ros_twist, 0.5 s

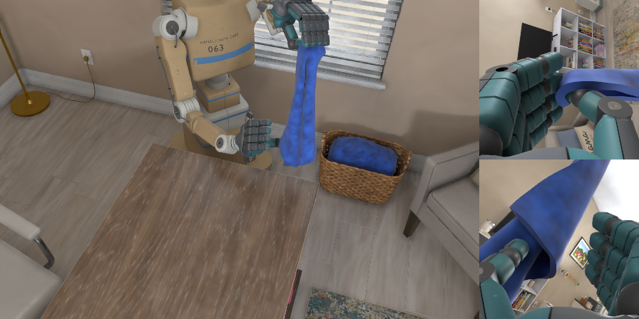R 764 -115 1019, 71 39 59, -4 -81 58, 87, tips 0 -58 180, 43 54 183, 14 54 183, -14 54 183, -43 54 183. L 787 -31 1399, 95 7 -30, -26 -36 -90, 0, tips 0 16 180, 43 -5 183, 14 -5 183, -14 -5 183, -43 -5 183. Camera 1728 -751 2145, -61 31 -73, 45 89 0

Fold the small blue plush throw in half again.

right_twist: {linear: {x: 0.001, y: 0.001, z: 0.018}, angular: {x: 0.00, y: 0.00, z: 0.00}}
right_gripper: {position: 0.087}
right_thumb: {thumb_x: 0.000, thumb_y: 0.000, thumb_z: 0.000}
right_index: {index_x: 0.000, index_y: 0.000, index_z: 0.000}
right_middle: {middle_x: 0.000, middle_y: 0.000, middle_z: 0.000}
right_ring: {ring_x: 0.000, ring_y: 0.000, ring_z: 0.000}
right_little: {little_x: 0.000, little_y: 0.000, little_z: 0.000}
left_twist: {linear: {x: 0.000, y: 0.000, z: 0.000}, angular: {x: 0.00, y: 0.00, z: 0.00}}
left_gripper: {position: 0.001}
left_thumb: {thumb_x: 0.000, thumb_y: 0.000, thumb_z: 0.000}
left_index: {index_x: 0.000, index_y: 0.000, index_z: 0.000}
left_middle: {middle_x: 0.000, middle_y: 0.000, middle_z: 0.000}
left_ring: {ring_x: 0.000, ring_y: 0.000, ring_z: 0.000}
left_little: {little_x: 0.000, little_y: 0.000, little_z: 0.000}
